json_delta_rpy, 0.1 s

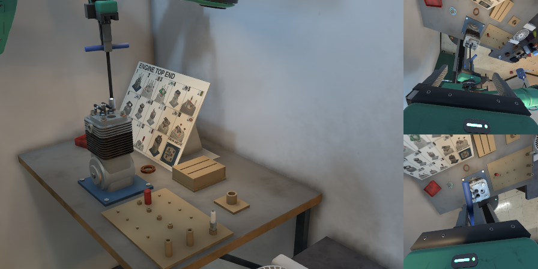R 431 -78 396, 0 0 -100, -42 -91 0, 13. L 603 -61 559, -55 -7 -83, -1 -100 9, 110. Base. Camera -347 -987 610, 74 56 -38, 60 -80 -1

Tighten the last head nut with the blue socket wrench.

{"right": {"position": {"x": 0.5, "y": 0.0, "z": 0.0}, "rotation": {"roll": 0.0, "pitch": 0.0, "yaw": -12.6}, "grip": 0.07}}
